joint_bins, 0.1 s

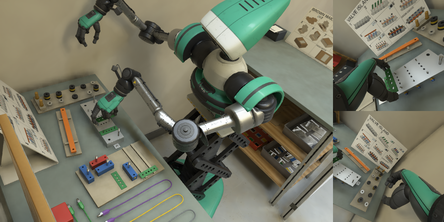R joints 29 67 18 110 73 -98 7, 447 -429 1123, 1 1 -100, 99 10 1, 30, tips 15 24 124, 24 69 125, 6 69 125, -10 40 66, -21 39 59. L joints 77 -4 -80 84 32 -98 86, 479 -151 930, -1 1 -100, -99 -12 1, 77, tips 15 -2 124, 24 -94 126, 7 -94 125, -10 -41 59, -21 -41 53. Torso joints 260. Base. Camera 800 638 1801, -46 -57 -68, -85 50 16

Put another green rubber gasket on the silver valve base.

128 128 128 128 128 128 128 80 128 128 128 128 128 128 128 128 128 128 128 128 128 128 128 130 127 123 125 131 132 131 165 128 128 128 128 128 128 128 128 128 128 128 128 128 128 128 128 128 128 128
